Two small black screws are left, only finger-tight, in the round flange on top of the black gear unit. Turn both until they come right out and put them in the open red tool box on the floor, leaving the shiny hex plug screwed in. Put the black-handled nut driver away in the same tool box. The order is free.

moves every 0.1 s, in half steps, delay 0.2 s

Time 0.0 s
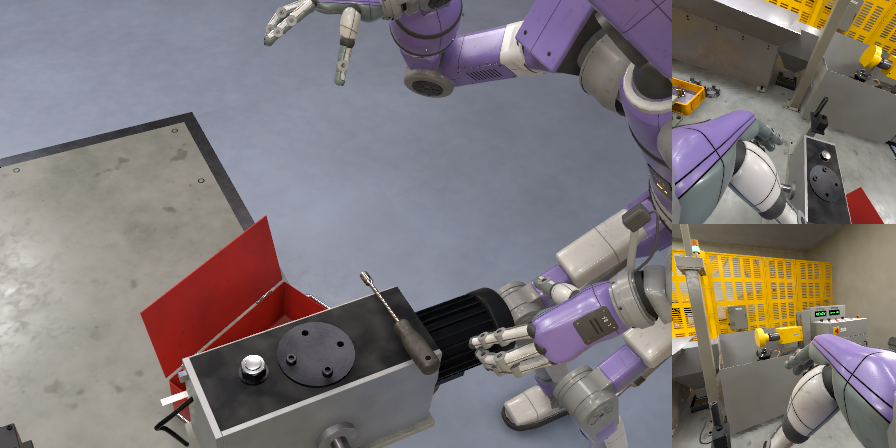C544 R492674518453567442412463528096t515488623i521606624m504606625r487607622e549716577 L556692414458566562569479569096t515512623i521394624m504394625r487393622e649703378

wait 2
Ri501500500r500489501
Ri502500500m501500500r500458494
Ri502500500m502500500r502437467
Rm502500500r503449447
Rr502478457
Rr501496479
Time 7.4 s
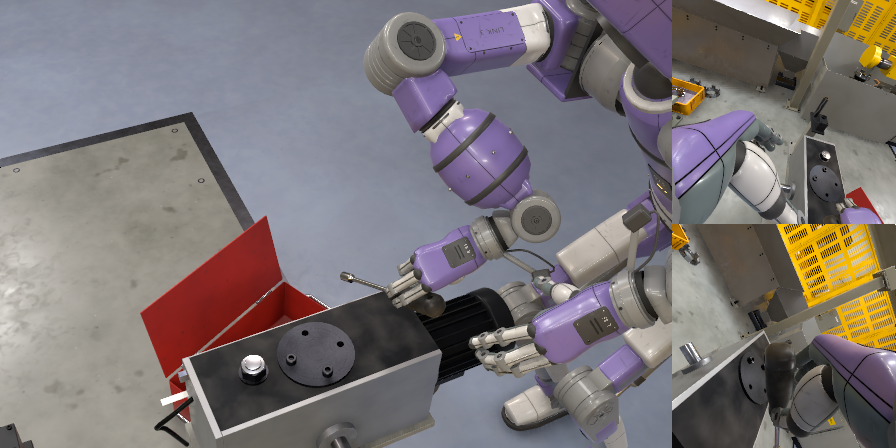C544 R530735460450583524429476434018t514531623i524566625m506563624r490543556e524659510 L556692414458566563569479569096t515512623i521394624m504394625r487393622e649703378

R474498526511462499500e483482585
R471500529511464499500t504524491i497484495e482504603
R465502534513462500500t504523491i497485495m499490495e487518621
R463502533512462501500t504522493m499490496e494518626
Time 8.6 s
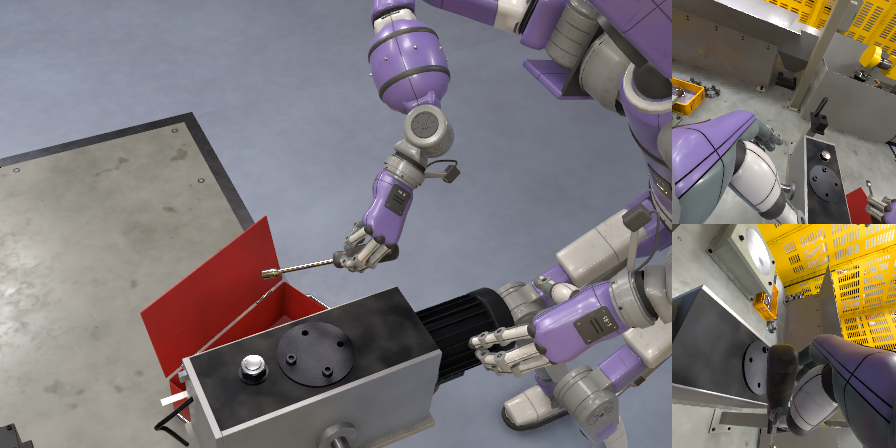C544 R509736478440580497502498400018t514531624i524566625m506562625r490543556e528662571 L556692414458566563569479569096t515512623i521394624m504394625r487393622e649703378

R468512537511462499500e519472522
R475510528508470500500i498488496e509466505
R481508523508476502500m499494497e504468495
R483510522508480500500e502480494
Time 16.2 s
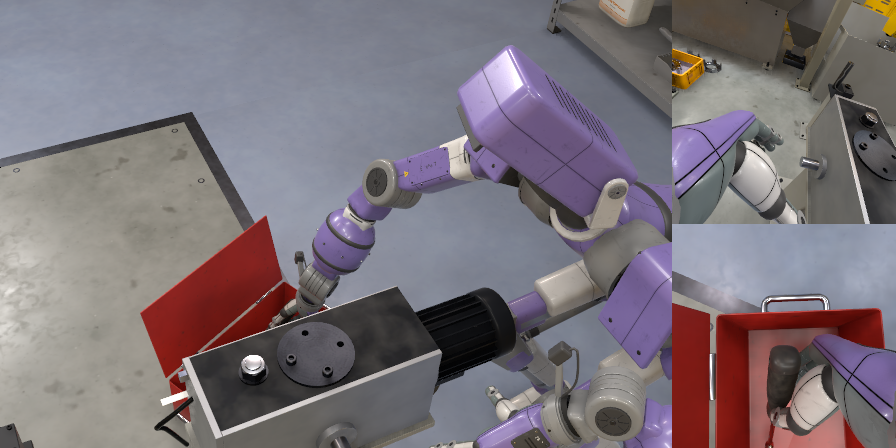C544 R479891560423564492560575528018t514531624i523566626m507562625r490543556e536779557 L551748411462566564568473568096t515512623i521394624m504394625r487393622e648745371

R502516501t501518494m500496498
hold
Rt498517494i499485495
hold
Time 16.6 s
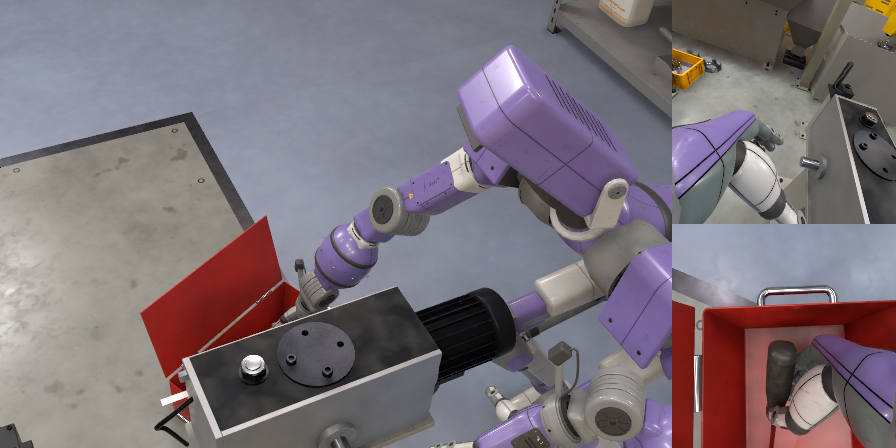C544 R478896560423564492560575528018t517531624i523567626m506561624r490543556e539784550 L551748411462566564568473568096t515512623i521394624m504394625r487393622e648745371

Rt498515495i499487496m500497499
Rt500506499i499495499m500499500
Rt501500500i499500500m500501500
Rt500499500i499501500m500501500
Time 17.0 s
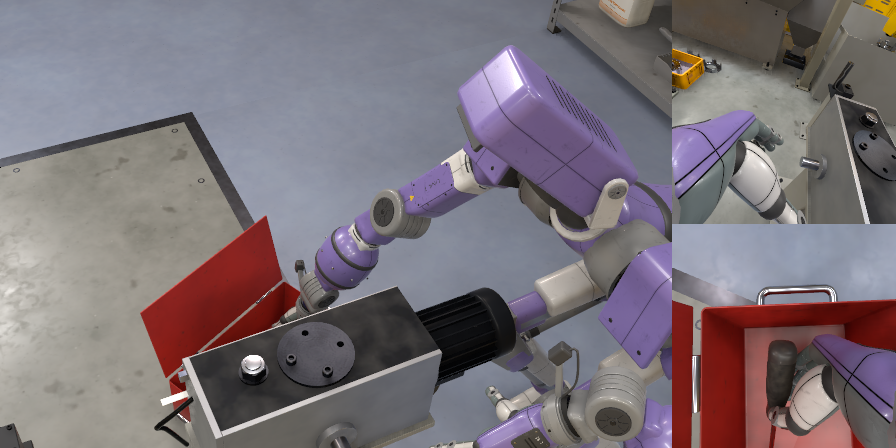C544 R478896560423563492559576528018t516531624i524567626m507561624r490543556e539785550 L551748411462566564568473568096t515512623i521394624m504394625r487393622e648745371

Rt500498500i500501500m500502500
Rt499497500i500501500m500503500
Rt499495500i500504499m500507500r500499501
Rt499490500i500508499m500511500r500498505
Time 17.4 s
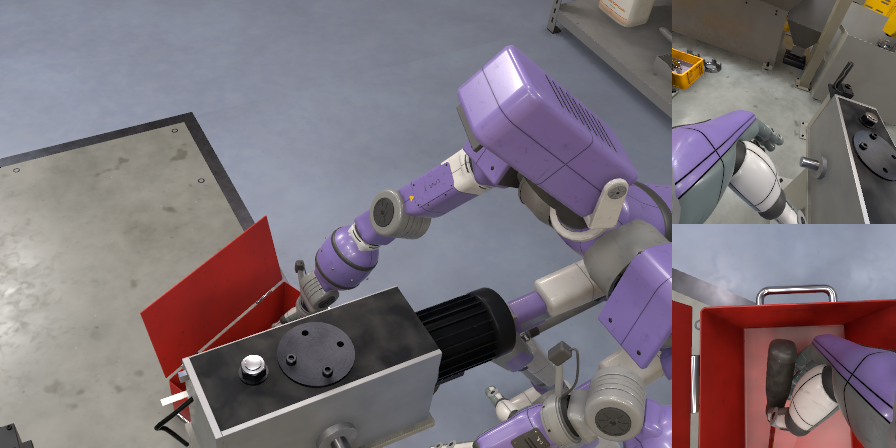C544 R479896560423564492560575528022t517529624i523570626m507563625r490543556e539785549 L551748411462566564568473568096t515512623i521394624m504394625r487393622e648745371

Rt499492500i501506499r500499505
Ri501502500m500506501r500499505
Rt499498500r500499505
Rr500499505
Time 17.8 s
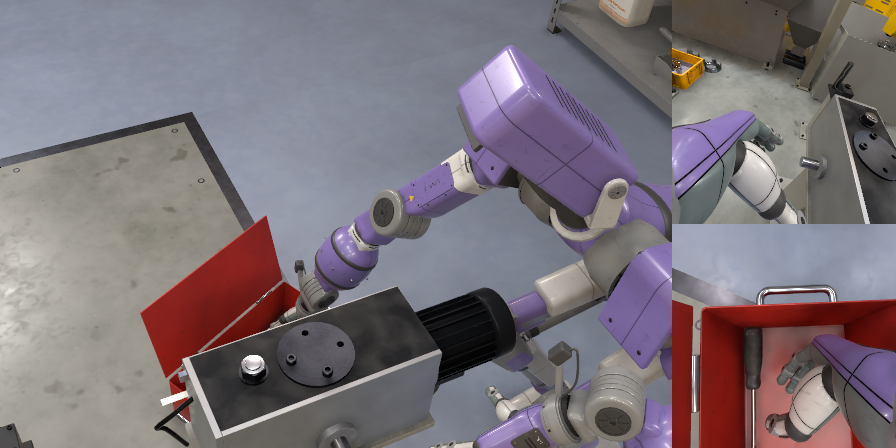C544 R479896560423564492560575528040t516520624i523577625m507574625r490542560e539785549 L551748411462566564568473568096t515512623i521394624m504394625r487393622e648745371

Rt499499500
hold
hold
R501480498498502499500
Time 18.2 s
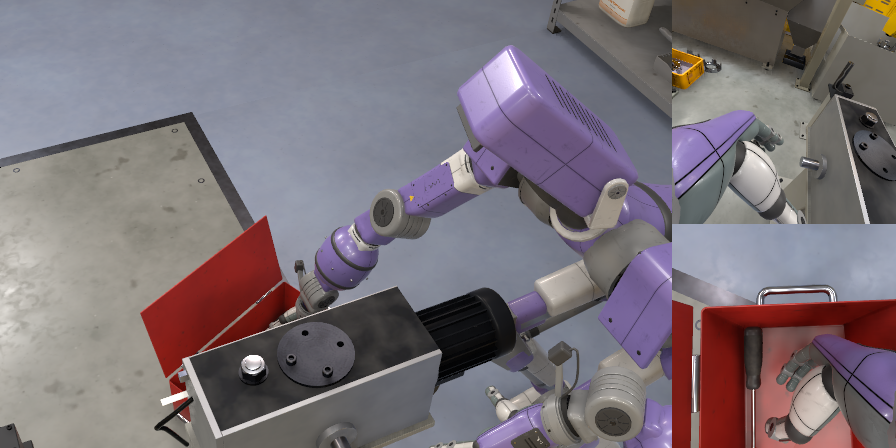C544 R479896560423564492560575528041t515519624i524576626m507575625r490541566e539785549 L551748411462566564568473568096t515512623i521394624m504394625r487393622e648745371

R506462495496504499500
R509450498495506496500
R509432492491508495500
R510408488488510497500
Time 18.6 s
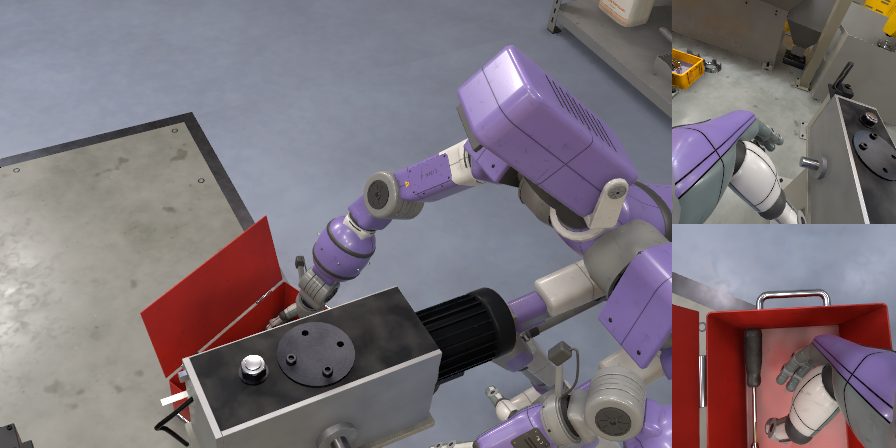C544 R479890559424565493561575525042t515519624i524575626m507575625r490541566e535776561 L551748411462566564568473568096t515512623i521394624m504394625r487393622e648745371

R509390482488510497500
R507388475488508497500
R503396470488510497500
R499402466485514494500
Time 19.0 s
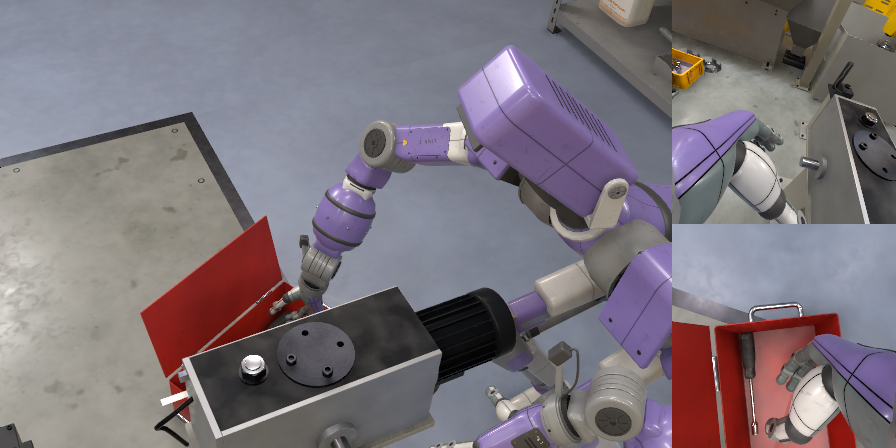C544 R481872556425566494564575516042t515519624i524575626m507575626r490541566e533763574 L551748411462566564568473568096t515512623i521394624m504394625r487393622e648745371

R498412464481518492500
R494418463476522491500
R492414458474524490500
R489406451474524490500
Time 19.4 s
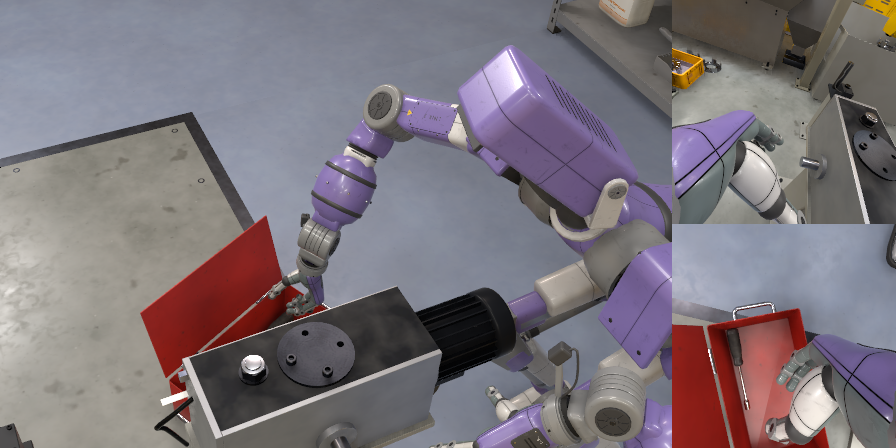C544 R482851549428569495569572497042t515519624i524575626m507575626r490541566e535747585 L551748411462566564568473568096t515512623i521394624m504394625r487393622e648745371

R491402447476522491500
R491400447476522491500
R491400447476524491500
R491402447476522491500
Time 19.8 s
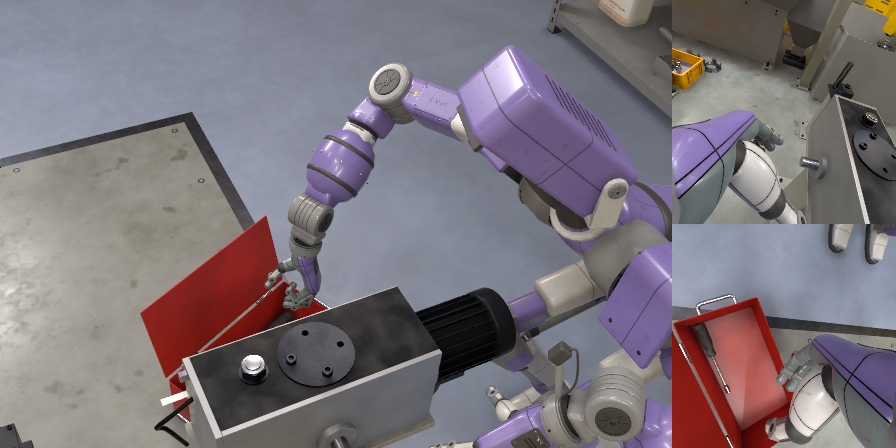C544 R480831538431572494571565473042t515519624i524575626m507575626r490541566e536739589 L551748411462566564568473568096t515512623i521394624m504394625r487393622e648745371

R491402447476522491500
R489398445476522491500
R491400447478522491500
R490402449478522491500
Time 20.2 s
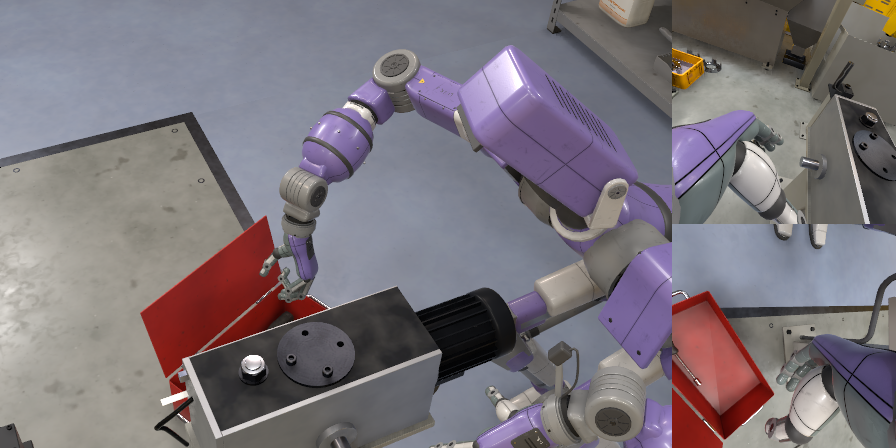C544 R478810527435576492568554451042t515519624i524575626m507575626r490541566e537734591 L551748411462566564568473568096t515512623i521394624m504394625r487393622e648745371

R492402448478522491500e491482495
R491402447476522491500e488480492
R491402447476522491500e486486490
R491402447476524491500
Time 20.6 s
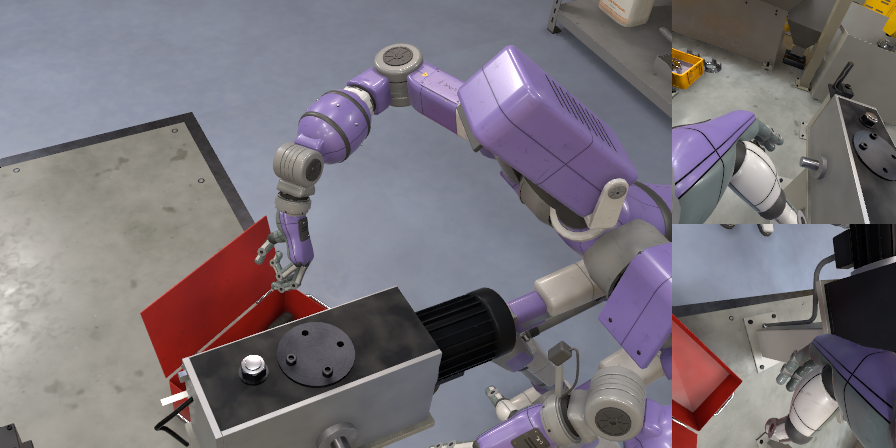C544 R477790516439578490562540433042t515519624i524575626m507575626r490541566e535731590 L551748411462566564568473568096t515512623i521394624m504394625r487393622e648745371

R492404448478524491500
R492402448476524491500
R495406446474524490500
R499418446474524490500
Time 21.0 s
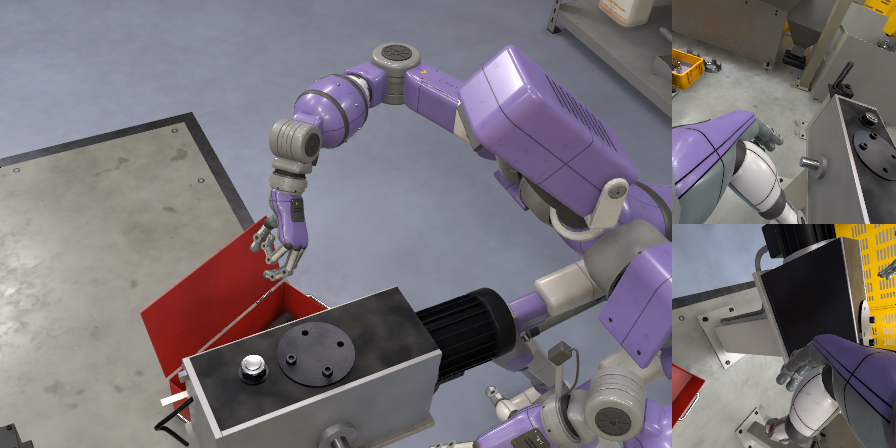C544 R475769505442581487551523417042t515519624i524575626m507575626r490541566e532729587 L551748411462566564568473568096t515512623i521394624m504394625r487393622e648745371

R506428443474526490500
R509436442476526489500
R515442434484528485500e468490468
R521444421491530481500
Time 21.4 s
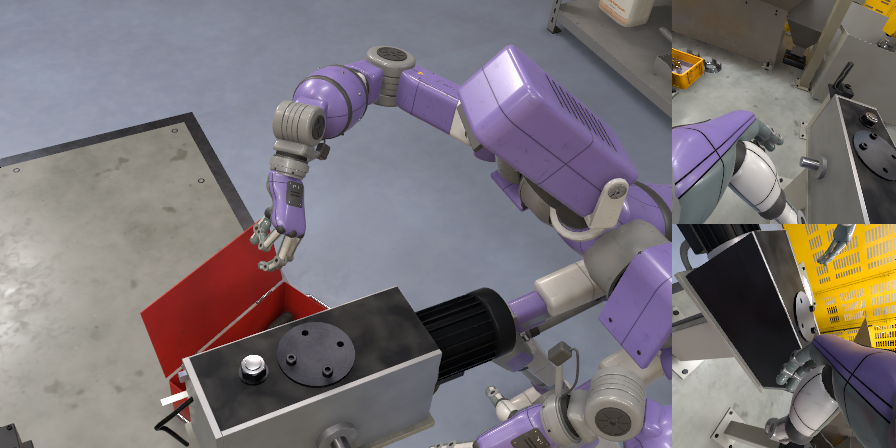C544 R476753493446582483536504407042t515519624i524575626m507575626r490541566e528728584 L551748411462566564568473568096t515512623i521394624m504394625r487393622e648745371

R530450413496530478500
R534460414497530476500
R537472417497530476500
R541482416497532476500
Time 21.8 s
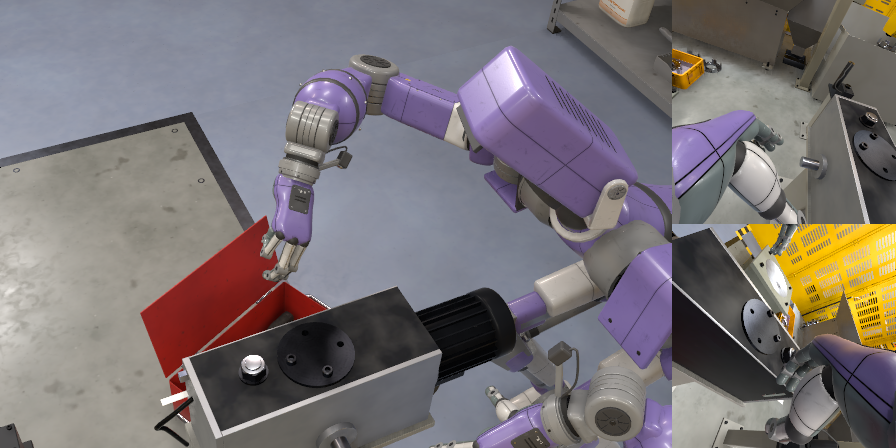C544 R482743476456589490515496401042t515519624i524575626m507575626r490541566e518726571 L551748411462567564568473568096t515512623i521394624m504394625r487393622e648745371

R543488417499532475500e464480423
R543492417499530475500e469478420
R543494419497530476500e474480419
R542496423497530476500
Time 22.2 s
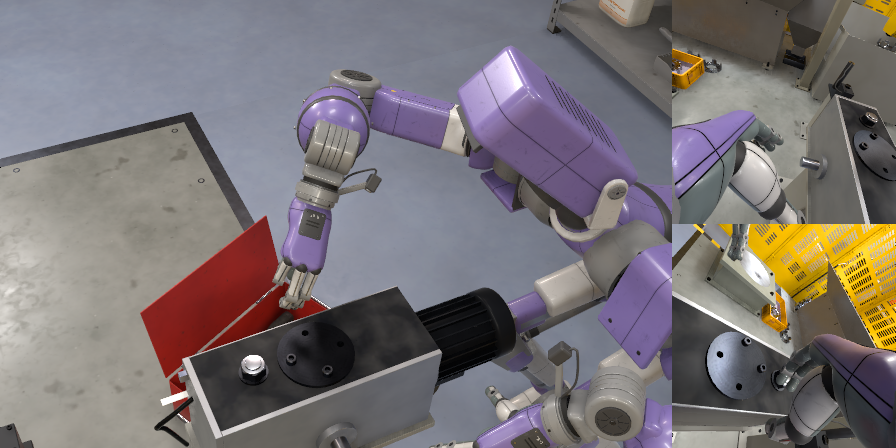C544 R491741459471596497492495400042t515519624i524575626m507575626r490541566e510722554 L551748411462567564568473569096t515512623i521394624m504394625r487393622e648745371

R536496434497532476500
R529498444499530477500
R524502453498528479500
R524508455497524480500
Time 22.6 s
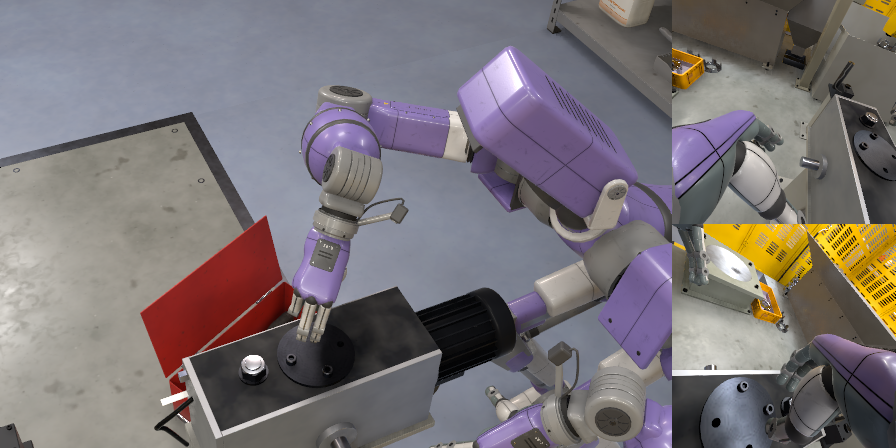C544 R499740445488599501469497405042t515519624i524575626m507575626r490541566e507719538 L551748411462567564568473568096t515512623i521394624m504394625r487393622e648745371

R518524468498520485500
R508542486498512491500
R501538498
R500520500
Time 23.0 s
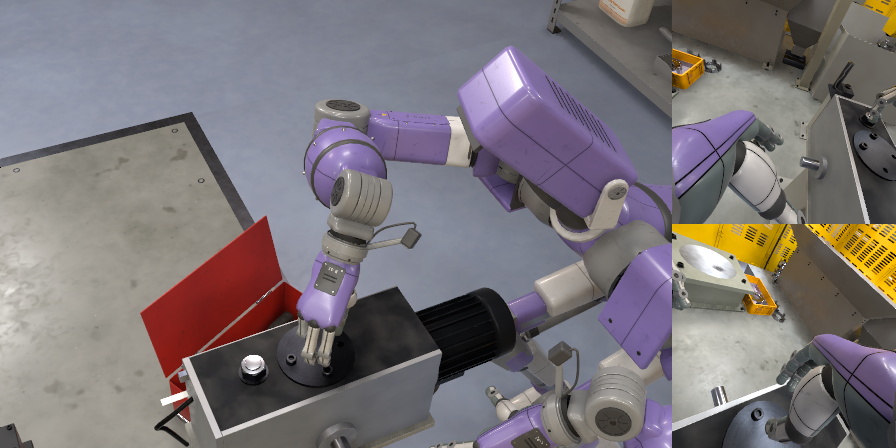C544 R504745439499600501455500410042t515519624i524575626m507575626r490541566e506721531 L551748411462566564568473568096t515512623i521394624m504394625r487393622e648745371

R500504500500500500500
hold
hold
hold
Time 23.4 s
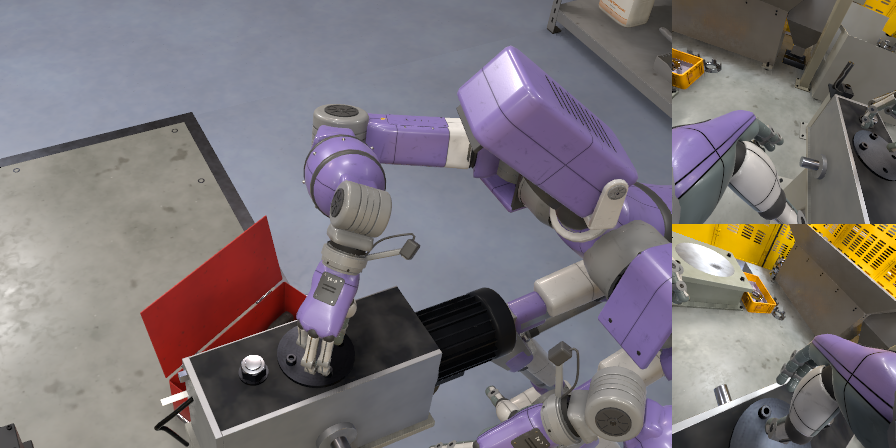C544 R503747439500600500455500411042t515519624i524575626m507575626r490541566e506722532 L551748411462566564568473568096t515512623i521394624m504394625r487393622e648745371

R500504500500544500500t500503501i500495500m500496500e501484484
R502510501500588500500t500504501i500494500m500495500
R502510499500608500500t500505500i500494500m500494500
R500510500500612500500t500502500i500499500m500499500e507470419
R500510500500612500500t500508498i500496499m499496499r500500499e518440418 Le500502500
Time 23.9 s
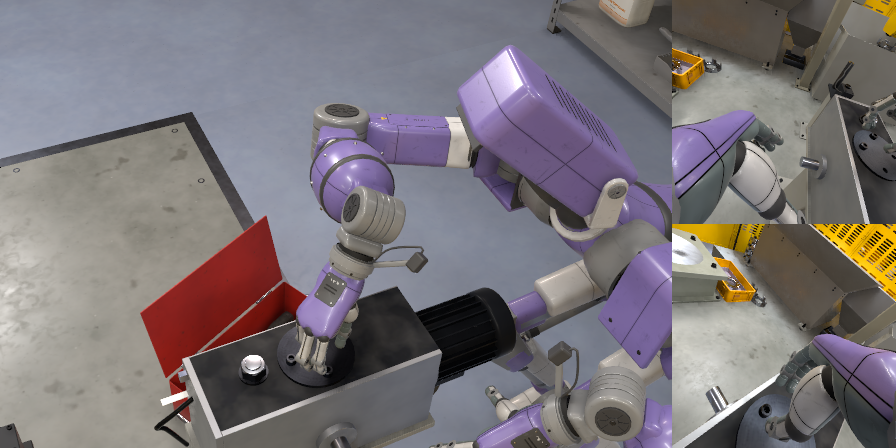C544 R504749439500600501424500435034t515521625i524571626m507571626r490541566e507719524 L551748411462566564568473568096t515512623i521394624m504394625r487393622e648745371

R504510501501612502500t500502500i500498500m500498500r500499500e529416415
R502510501501612502500t500504499i500497499m500497499e539414416
R502508501502612501500t501508498i499495499m500495498r500500498e544436413
R501508498500612500500t500499500i500501500m500501500r500501500e544464413
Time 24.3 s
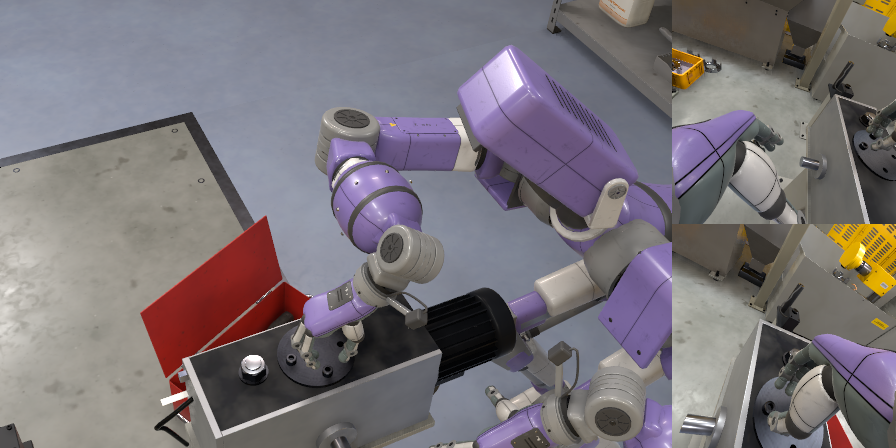C544 R504751439501600500400501499026t515527624i524567625m506568625r490540565e510709512 L551748411462567564568473568096t515512623i521394624m504394625r487393622e648745371

R503510497502610501500m500502501r500500501e546476420
R502512499502612501500e552474422
R501510498501604502500t500498501e551480432
R501514498499564502500e529496458
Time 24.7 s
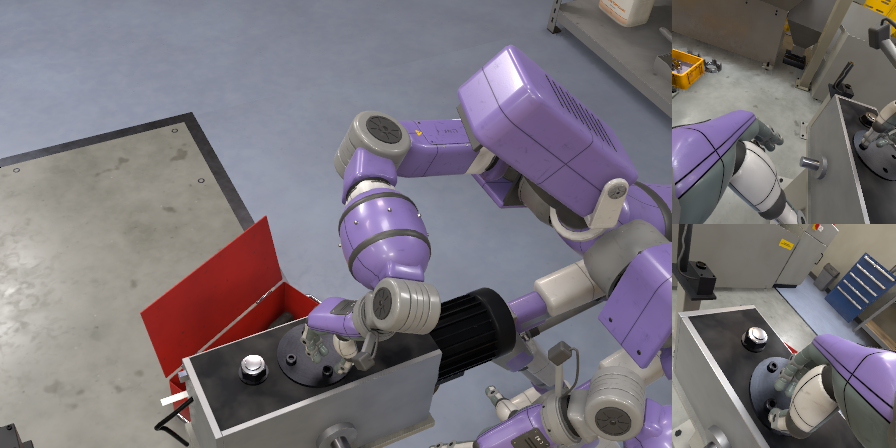C544 R504753439501600501438500578026t515527624i524567625m506567625r490540566e522698491 L551748411462567564568473569096t515512623i521394624m504394625r487393622e648745371

R501520498e503514488
R500520500
R500516500500500500500
R500510500
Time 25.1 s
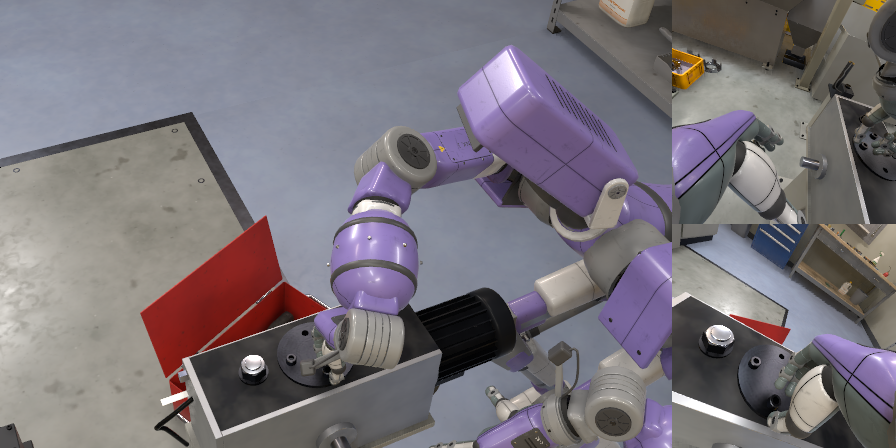C544 R505756438500600500472500596027t515526625i524568625m506568625r490540566e525700485 L551748411462567564568473568096t515512623i521394624m504394625r487393622e648746371

hold
hold
R500502500t500504500i500499501m500498501
Rt500506500i500497501m500496501
R500500500t500506500i500496500m500495500
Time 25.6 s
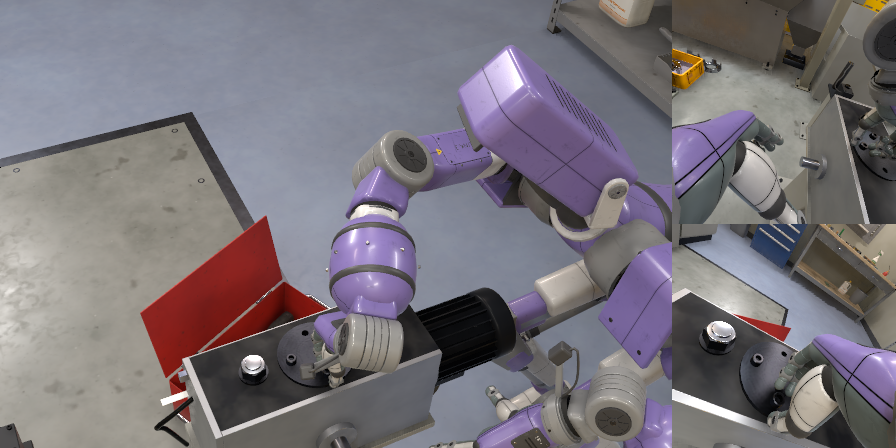C544 R504758439500600501473499596026t515526625i524567625m506567625r490540566e525700485 L551748411462566564568473568096t515512623i521394624m504394625r487393622e648746371

Rt500505500i500494500m500494500
R501502498498498499500t500505500i500493500m500494500
R500502500t500505500m500495500
Rt500501500i500495500m500494500
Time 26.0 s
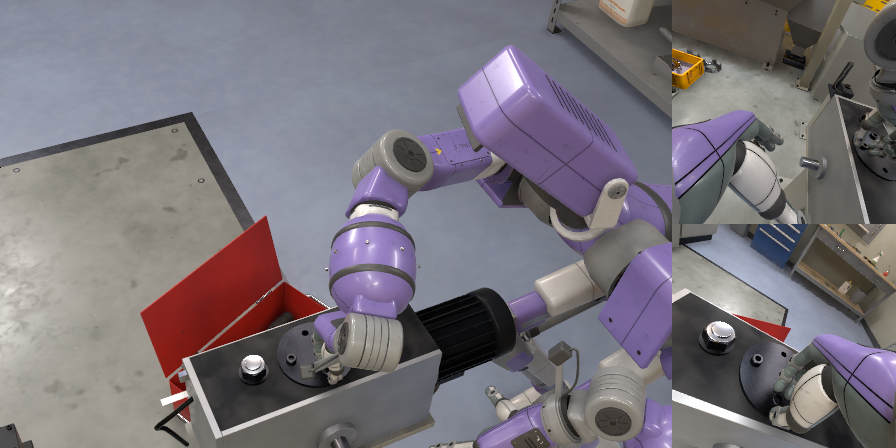C544 R504757439500600500472500596014t515532625i524562626m506561626r490540566e524700486 L551748411462566564568473568096t515512623i521394624m504394625r487393622e648746371

Ri500498499m500494499
R501504498501498498500t500500499m500494500
Rt500508498i499494498m500498499
Rt501518494i498488497m499495497r500500498
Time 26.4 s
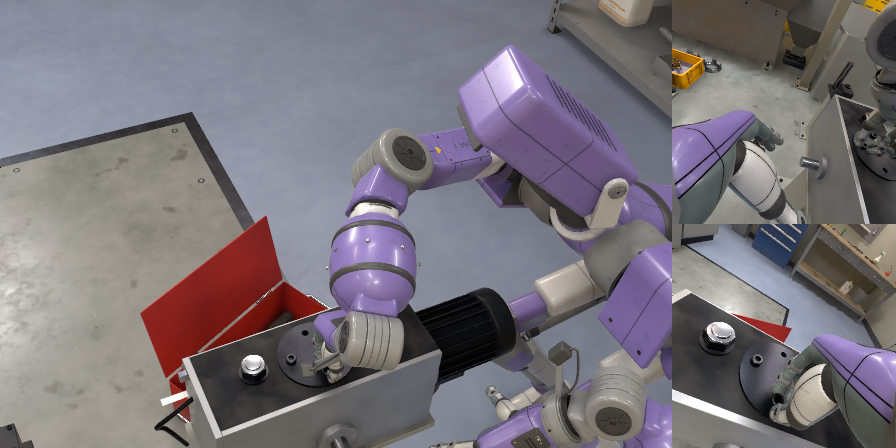C544 R504757439500600500472500596009t515533625i524560626m506554625r490540566e524700486 L551748411462566564568473568096t515512623i521394624m504394625r487393622e648746371

Rt503527489i497483494m499491493r500500497
Rt503529487i496482493m499489493
R498504499500498500500t503528488i496481493m500493497r500500497
R499504502500494500500i496480492m500502502r500500497
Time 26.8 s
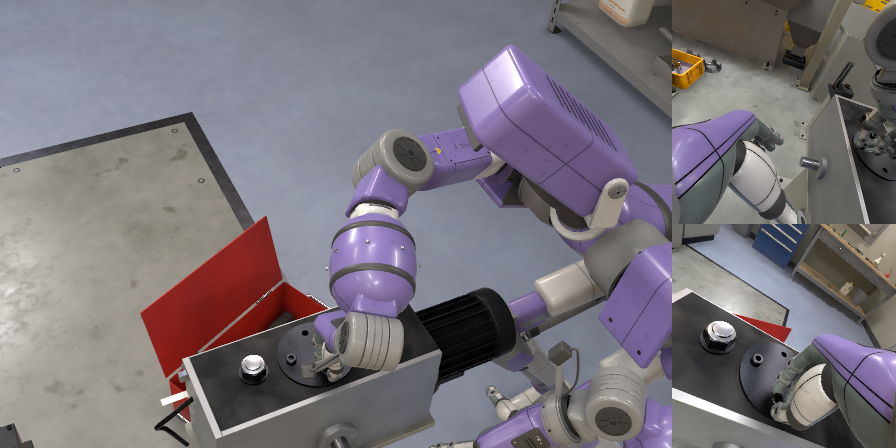C544 R505757439501600500471500596004t515536624i525560626m506551623r490540565e524700486 L551748411462566564568473568096t515512623i521394624m504394625r487393622e648746371

R499504502498492499500t504528488m500504503
R498504501498490499500r500500497
R499504502500490500500e491508510
R499504504501488498500r500501497e489510509
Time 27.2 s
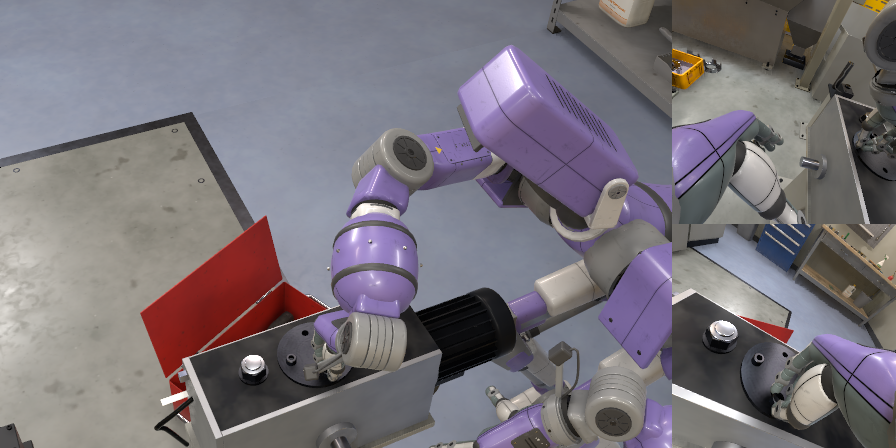C544 R505757438500600500468500595000t515537624i526559626m505545620r490540561e524699486 L551748411462566564568473568096t515512623i521394624m504394625r487393622e648746371

R497504503501486498500
R497504503500484500500t503527487i493480491r500501498
R497504503500484500500m501504503r500501498e490504512
R499504504500484500500i495481492m501505503r500501499
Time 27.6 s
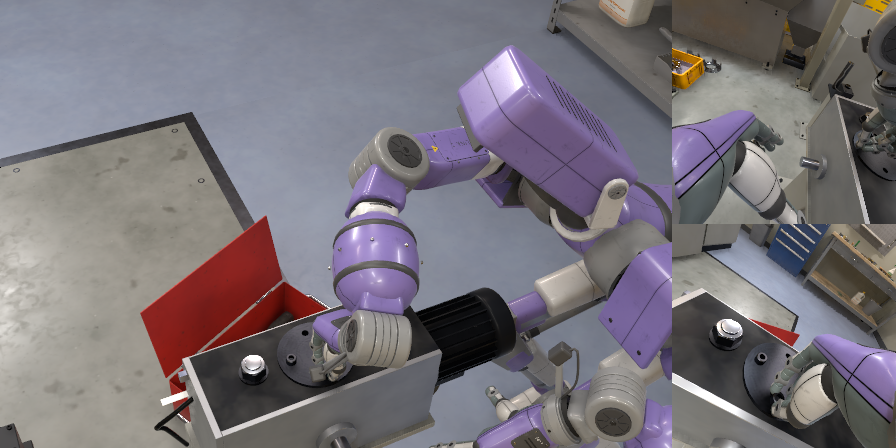C544 R505757438500600500460500592000t516538624i527559626m505545621r490541558e523700488 L551748411462566564568473568096t515512623i521394624m504394625r487393622e648746371

R499504504501486498500e497492512
R499504504501486498500i496478491m501507504r500502499
R497504503500486500500
R497504503500484500500
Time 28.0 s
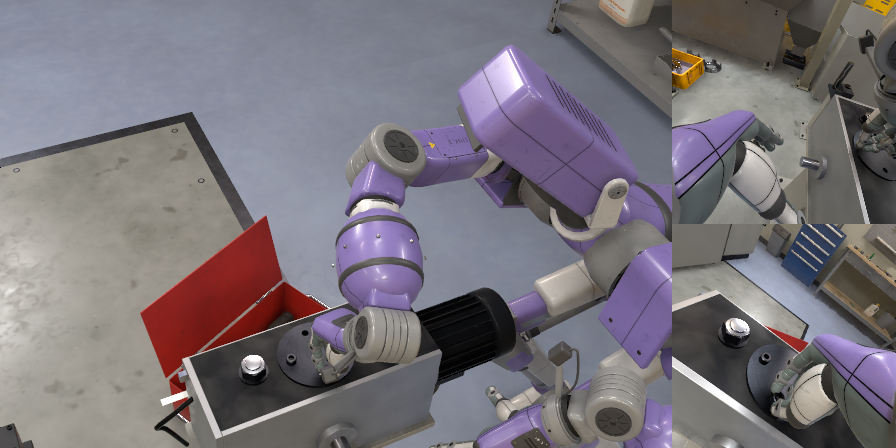C544 R505757438500600500451500587000t516538624i526560626m506545620r490542556e522699489 L551748411462566564568473568096t515512623i521394624m504394625r487393622e648746371

R497504503500484500500i494478490m501507505
R497504503500484500500
R497504503500484500500
R496504505500486500500t502525488i491490495m500497498
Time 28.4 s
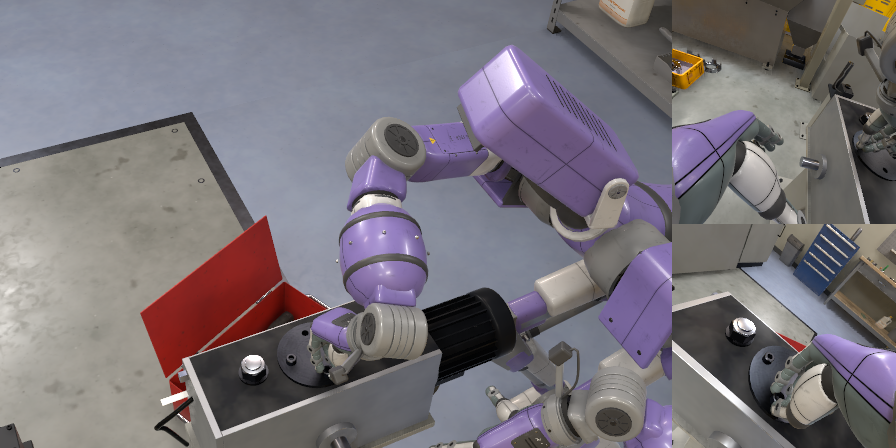C544 R505757438500600500441500581000t516539624i530555625m506545621r490544555e522698491 L551748411462566564568473568096t515512623i521394624m504394625r487393622e648746371

R496504505500486500500
R496504505501484498500
R498502508502484499500t503526488i494484494m500499500
R497502510502486499500
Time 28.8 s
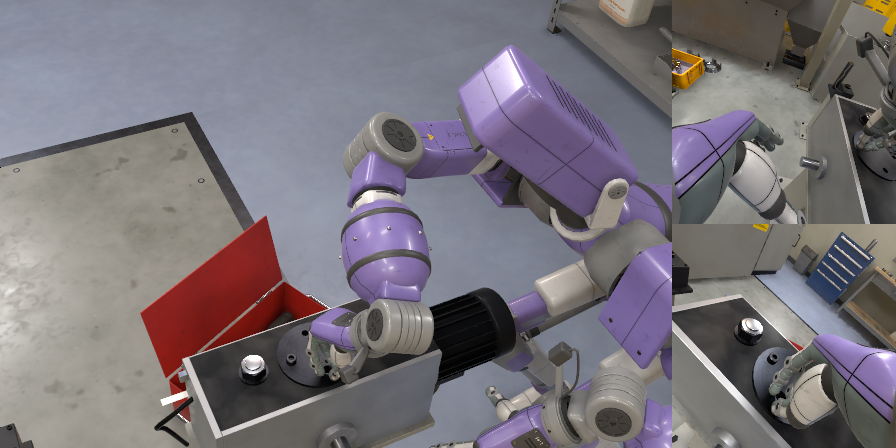C544 R505757438500600500434500575000t516539623i526557625m506543619r490544555e521697492 L551749411462566564568473568096t515512623i521394624m504394625r487393622e648746371

R499502510502486501500
R499504510502486501500
R499504510502488499500
hold
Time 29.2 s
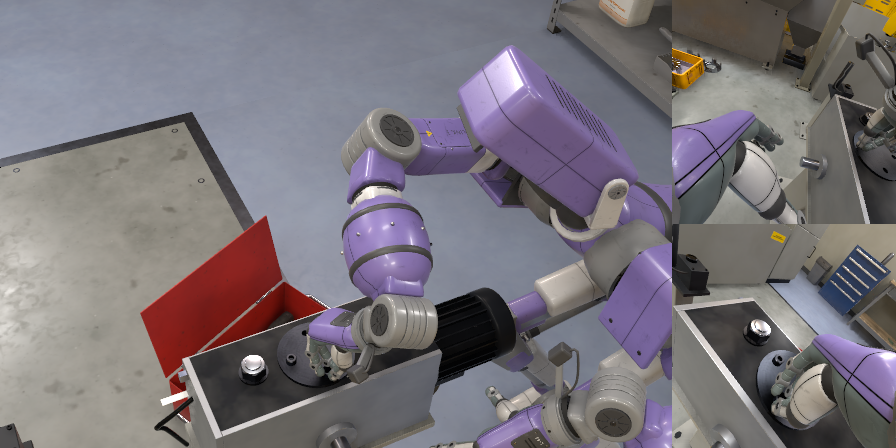C544 R504757438500600500426500567000t516539623i525558626m505542618r490544555e520697494 L551749411462566564568473568096t515512623i521394624m504394625r487393622e648746371

R499502510501498498500
hold
hold
R499504510502494501500
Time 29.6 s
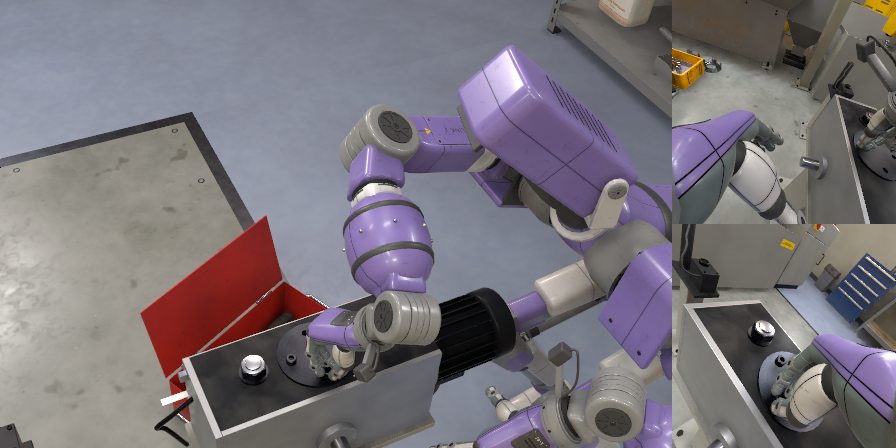C544 R504757438500600499422501563000t517539623i524558626m505542618r490544555e520696496 L551749411462566564568473568096t515512623i521394624m504394625r487393622e648746371

R499504510502488501500
R497504510502484499500
R497502510502482499500
R497502510502482499500
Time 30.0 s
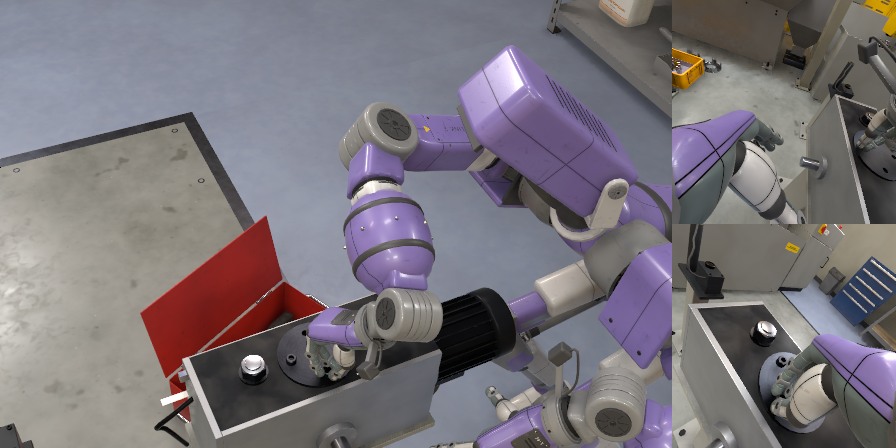C544 R504757438500600499419500558000t517539623i524558626m505541618r490544555e519696497 L551748411462566564568473568096t515512623i521394624m504394625r487393622e648746371

R497504510502482501500
R497504510502482501500t500526488i497482493m500501501
R497502510502480499500
R497502510502480499500
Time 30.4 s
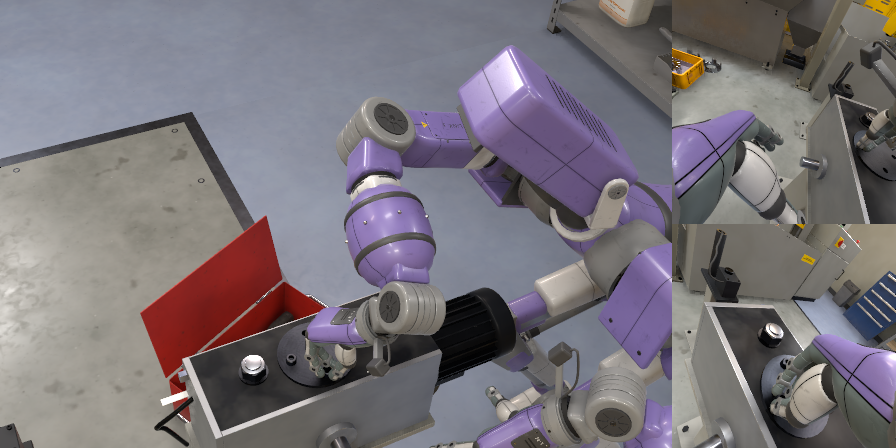C544 R504757438500600500412500547000t518539623i524558626m505541618r490544555e518695500 L551748411462566564568473568096t515512623i521394624m504394625r487393622e648746371

R495502511502482501500t501525489i495488495
R492502512502482501500
R492502512502482501500e486510525
R492502514502482501500t501525488i497491496m500499500e484516527
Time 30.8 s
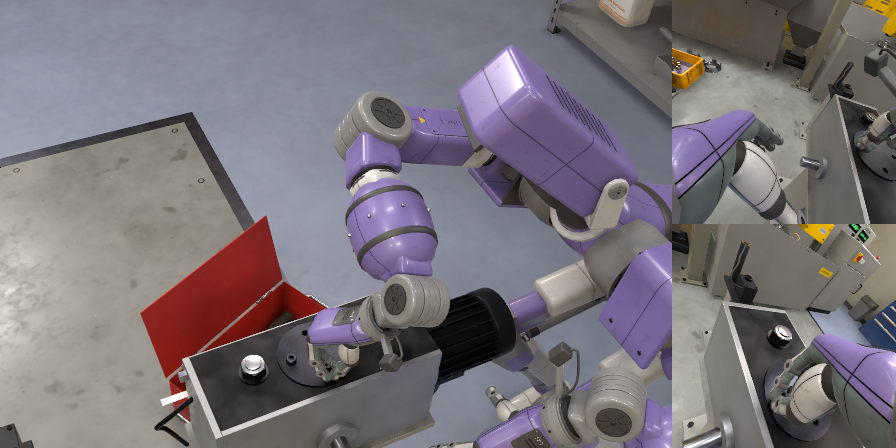C544 R505757437500600500406500534000t518542623i524550624m505541618r490544555e517695503 L551748411462566564568473568096t515512623i521394624m504394625r487393622e648746371

R490502514502484501500e484518525
R490502512502490501500
Rm500499500
hold
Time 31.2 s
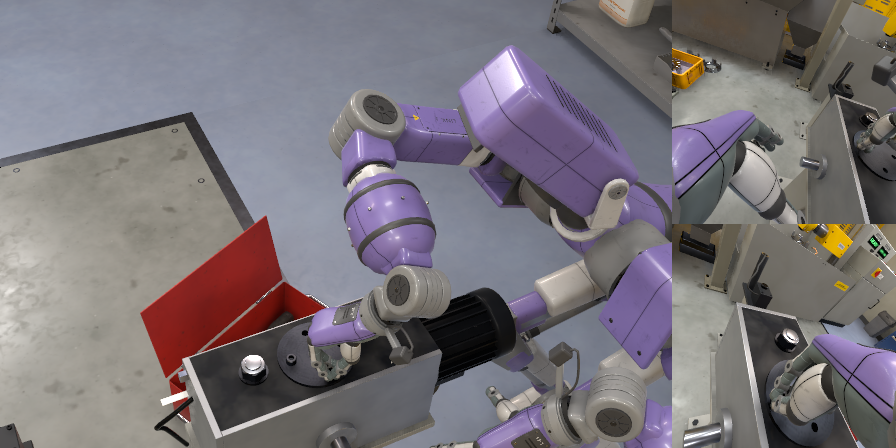C544 R505757438501600500402501521000t518542623i524550624m505541619r490544555e515698506 L551748411462566564568473568096t515512623i521394624m504394625r487393622e648746371

Ri496490495
Ri496490496
Rt500516493i498495498m500505502r500499503
Rt498498499i500507500m501517505r500499505
Rt497487501i499511500m501524506r500497508
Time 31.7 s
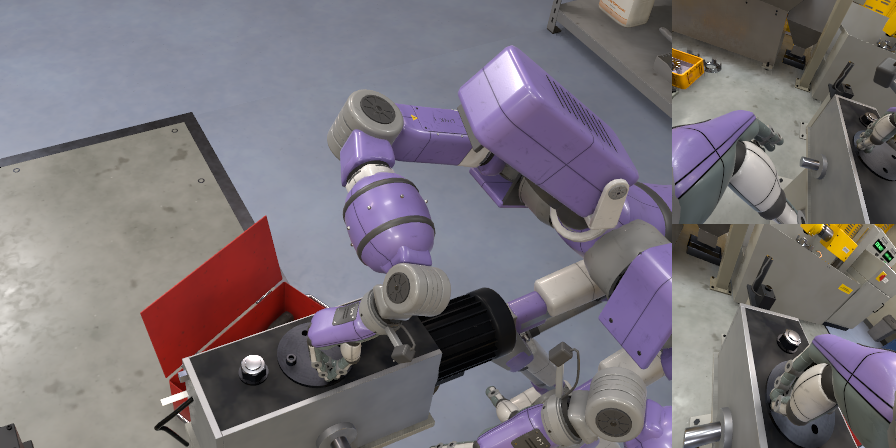C544 R505757438501600500402501520000t518542623i524550624m505541619r490543556e515698506 L551748411462566564568473568096t515512623i521394624m504394625r487393622e648746371

Rt497484501i500517502m502524507r500499506
Ri500517502m501525508r500499505
Rt499494501i500518503m501529510r500499503
Rt500499500i499518502m501530510
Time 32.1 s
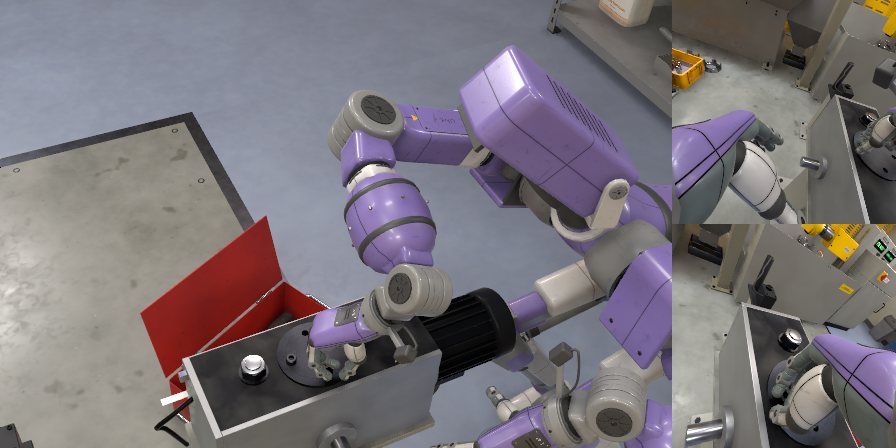C544 R506757437501600500402501519010t515527624i524557623m505548617r490541564e515698506 L551748411462566564568473568096t515512623i521394624m504394625r487393622e648746371

Ri499515502m501533510
Ri499504501m501535509
Ri500495500m500503501
Ri500492500m500496501
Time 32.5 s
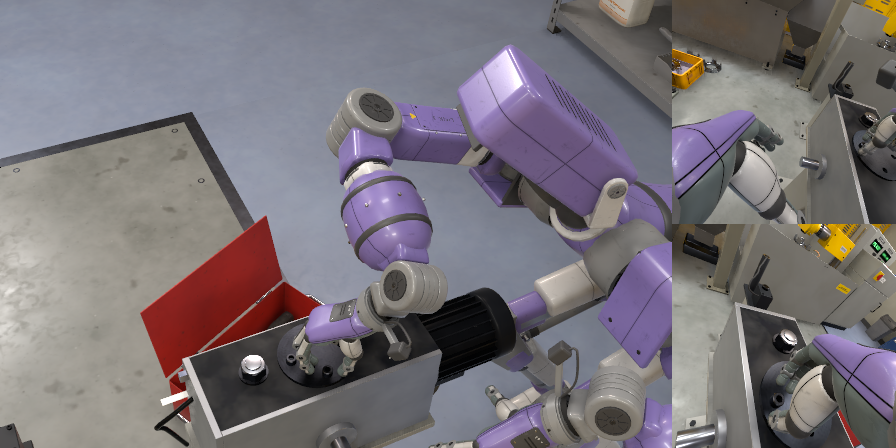C544 R504757439500600500402500521035t515527624i523575626m506577626r490540566e514698507 L551748411462566564568473568096t515512623i521394624m504394625r487393622e648746371

Rm500491500
Rm500490499
Ri500498499m500492499
Rt500501500i500498499
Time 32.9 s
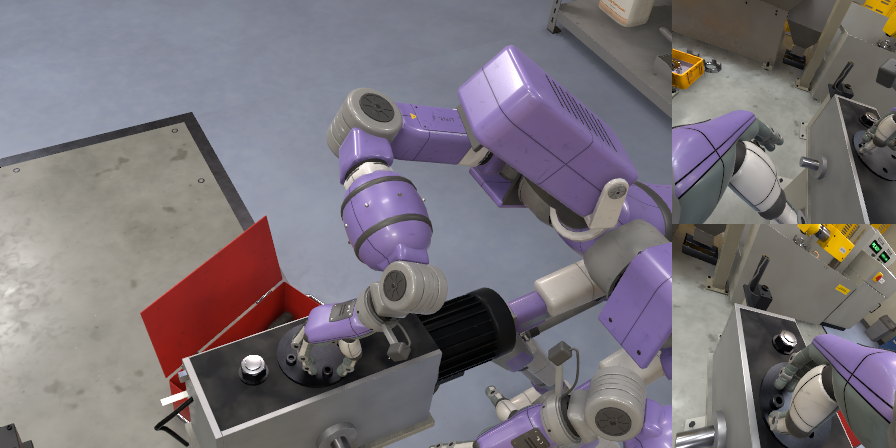C544 R504757439500600501402500521028t515526624i523568626m506572626r490540566e514698507 L551748411462566564568473568096t515512623i521394624m504394625r487393622e648746371

R500502500i500497500m500498499
R500500500500502500500t501508498i500495499m500495498r500500498
Rt501515496i499492498m500492497r500500497
R500500500500504500500t501515496i499493498m500493498r500500497
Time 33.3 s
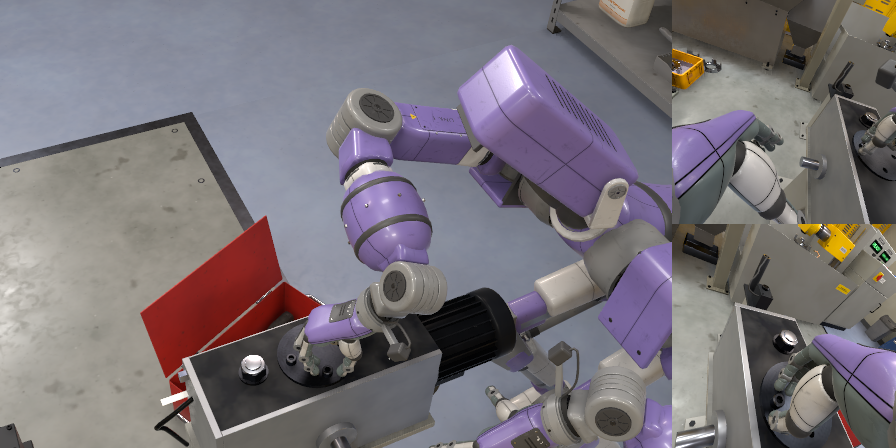C544 R504757439500600501402500521022t515528624i523564625m506567625r490540565e514698507 L551748411462566564568473568096t515512623i521394624m504394625r487393622e648746371

R500500500500516500500t501509498r500500497
R500498500500534500500t500500501i500499500m500502501r500500497
R500498500500556500500t500496501i500500501m500504502
R500500500500574500500i500501501r500501498e518514445
